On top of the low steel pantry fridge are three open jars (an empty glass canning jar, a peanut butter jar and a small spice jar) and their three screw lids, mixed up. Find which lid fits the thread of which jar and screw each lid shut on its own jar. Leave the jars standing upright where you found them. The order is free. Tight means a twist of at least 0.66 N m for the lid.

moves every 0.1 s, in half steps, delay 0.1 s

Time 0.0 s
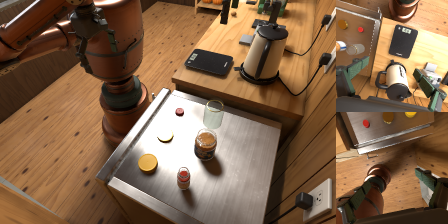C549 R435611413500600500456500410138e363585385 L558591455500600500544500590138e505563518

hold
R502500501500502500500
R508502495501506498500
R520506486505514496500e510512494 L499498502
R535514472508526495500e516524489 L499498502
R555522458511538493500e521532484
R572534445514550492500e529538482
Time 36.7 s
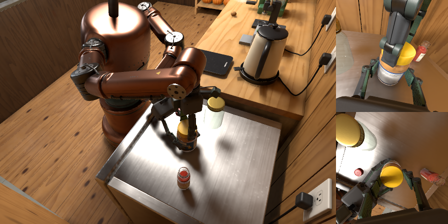C549 R513648361500600500529500404071e433609381 L513666361558543430423500436074e503643492

hold
hold
R499498502500500500500
hold
hold
hold
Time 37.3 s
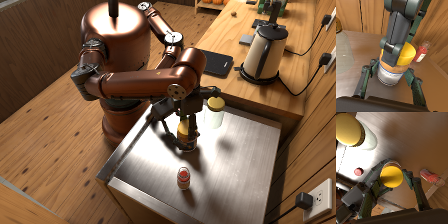C549 R513648361500600501530501405071e433609381 L513666361559543431424500435074e502643491

R499498502500502500517
hold
hold
hold
hold
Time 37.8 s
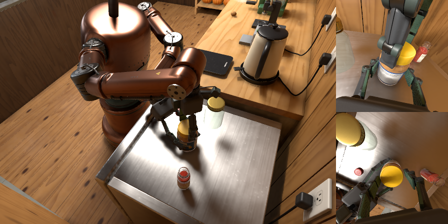C549 R513648361500600501530501405085e433609381 L513666361559543432425500434074e501643491

hold
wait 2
R500490500497494501500 L501498503
R499480497496482502500
R494468490496456502500
R489460479495430504481
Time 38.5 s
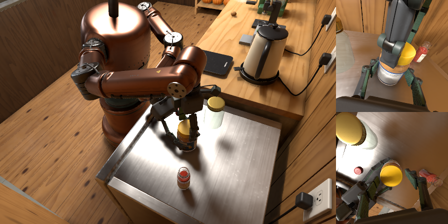C549 R513646361499600500535500406088e433608382 L513666361559543432424500434074e502643491

R479462464493404508500
R474468450489388510500 L502496501
R469476439487376511500 L505492499
R465484430484370511500 L512488495
R462488426482368508500 L530486485
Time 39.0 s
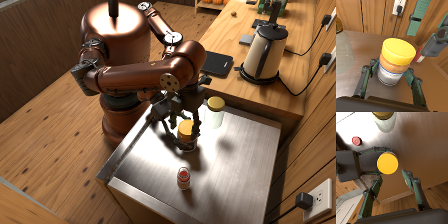C549 R509640353497600493586499450069e434605383 L514666361559543432424500434074e502643491

R463492425478368506500 L545486475
R464498427474368501500 L562488467
R464504427470370496500 L568490464
R465508433468370488500 L562494470
R466510436469372482500 L549498476
